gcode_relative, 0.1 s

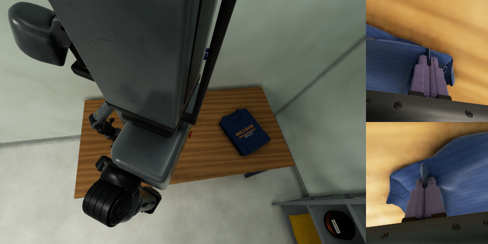R 390 -81 63, -16 -11 -98, -79 -58 20, 5. L 273 106 63, -16 -12 -98, 79 58 -20, 4. Base. Camera -116 201 1271, 10 -44 -89, -93 -37 8

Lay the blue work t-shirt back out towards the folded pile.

T1 G91 G1 X-2.9 Y-2.7 Z7.0 A0.8 B-0.1 C-0.2 S3.4
T2 G91 G1 X-3.6 Y-1.9 Z7.9 A0.0 B-0.8 C0.2 S3.3
